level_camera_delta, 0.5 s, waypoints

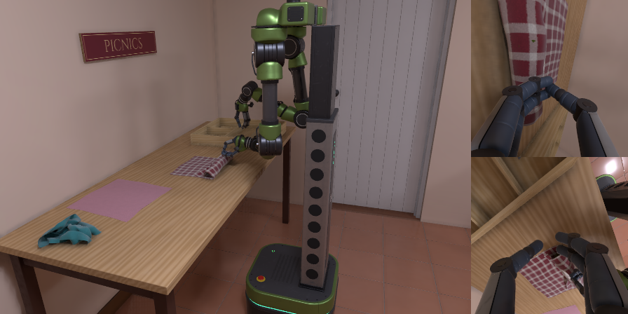R 21 543 2044, -1 100 0, 66 1 -75, 19, tips 0 -19 146, 12 17 147, -12 18 147. L -84 639 1854, -81 50 31, -47 -87 17, 0, tips 0 2 144, 12 -4 145, -12 -3 146. Base. Camera 726, -1 34 94, 100 3 0

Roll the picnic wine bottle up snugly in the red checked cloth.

R500500500500500500501t500500500i500500500m500500500 L500504500500500500500t500490495i500508496m500509496 B500500500
